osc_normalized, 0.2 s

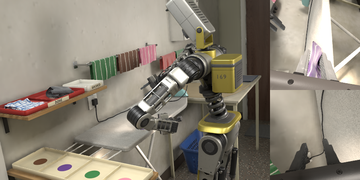R 500 -120 1039, 86 9 -50, -50 -5 -87, 35. L 328 34 903, 74 -65 -19, -13 14 -98, 24. Base. Camera -519 1482 1513, 55 -80 -24, -84 -54 -10

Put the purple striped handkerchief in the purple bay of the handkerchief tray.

[0.000, 0.000, 0.000, 0.000, 0.000, 0.000, 0.36, -0.004, 0.000, -0.029, 0.000, 0.000, 0.000, 0.52, 0.000, 0.000, 0.000]
